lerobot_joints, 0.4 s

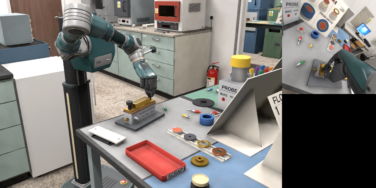R joints 122 32 -120 131 -112 81 -59, 450 -67 112, 0 0 -100, 93 -37 0, 11, tips 16 29 124, 15 66 125, 6 44 68, -10 41 61, -22 41 55. Torso joints 655. Base. Camera 1084 -1032 524, -54 77 -34, 82 57 -2
{"j1.pos": 121.6, "j2.pos": 31.8, "j3.pos": -120.5, "j4.pos": 131.0, "j5.pos": -111.6, "j6.pos": 80.8, "j7.pos": -58.6, "grip.pos": 11, "thumb_x.pos": 16.4, "thumb_y.pos": 29.2, "thumb_z.pos": 123.7, "index_x.pos": 14.8, "index_y.pos": 66.1, "index_z.pos": 125.5, "middle_x.pos": 6.3, "middle_y.pos": 44.0, "middle_z.pos": 68.4, "ring_x.pos": -9.7, "ring_y.pos": 40.9, "ring_z.pos": 61.1, "little_x.pos": -21.8, "little_y.pos": 41.0, "little_z.pos": 55.0, "t1.pos": 655.5, "forward.pos": 0.0, "left.pos": 0.0, "turn_left.pos": 0.0}

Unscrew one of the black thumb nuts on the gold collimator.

{"j1.pos": 121.6, "j2.pos": 31.8, "j3.pos": -120.5, "j4.pos": 131.0, "j5.pos": -111.6, "j6.pos": 80.8, "j7.pos": -58.6, "grip.pos": 0, "thumb_x.pos": 11.9, "thumb_y.pos": 43.2, "thumb_z.pos": 121.1, "index_x.pos": 18.3, "index_y.pos": 51.8, "index_z.pos": 122.2, "middle_x.pos": 6.2, "middle_y.pos": 44.2, "middle_z.pos": 68.9, "ring_x.pos": -9.8, "ring_y.pos": 40.9, "ring_z.pos": 61.9, "little_x.pos": -21.3, "little_y.pos": 40.5, "little_z.pos": 55.8, "t1.pos": 655.5, "forward.pos": 0.0, "left.pos": 0.0, "turn_left.pos": 0.0}
